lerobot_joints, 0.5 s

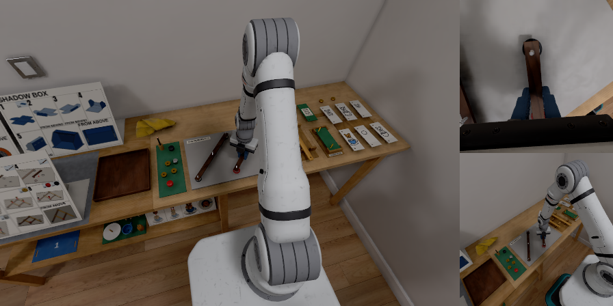R joints 7 45 116 0 18 32, 521 -59 44, 0 0 -100, -63 -78 0, 19. Torso joints 580. Base. Head -14 53. Camera -4 132 803, 58 -14 -80, -24 -97 0
{"j1.pos": 7.2, "j2.pos": 45.0, "j3.pos": 116.4, "j4.pos": -0.3, "j5.pos": 18.5, "j6.pos": 32.0, "grip.pos": 17, "t1.pos": 579.7, "forward.pos": 0.0, "left.pos": 0.0, "turn_left.pos": 0.0, "pan.pos": -13.9, "tilt.pos": 53.0}

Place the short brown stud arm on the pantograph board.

{"j1.pos": 7.4, "j2.pos": 45.5, "j3.pos": 115.8, "j4.pos": -0.3, "j5.pos": 18.6, "j6.pos": 31.9, "grip.pos": 0, "t1.pos": 579.8, "forward.pos": 0.0, "left.pos": 0.0, "turn_left.pos": 0.0, "pan.pos": -13.9, "tilt.pos": 53.0}
